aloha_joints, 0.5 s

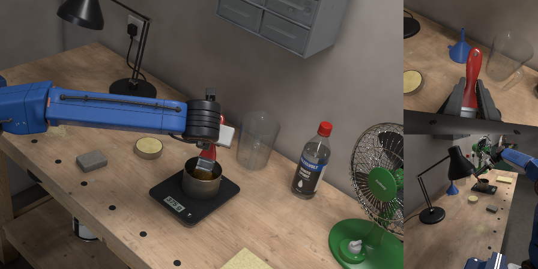R joints 48 10 79 45 79 -78, 869 -458 139, 65 30 -69, 42 -91 0, 23. Camera -15 -1061 932, 65 48 -59, 66 -74 14
[0.843, 0.172, 1.380, 0.783, 1.373, -1.353, 0.18]

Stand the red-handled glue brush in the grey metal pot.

[0.843, 0.172, 1.379, 0.782, 1.373, -1.353, 0.37]
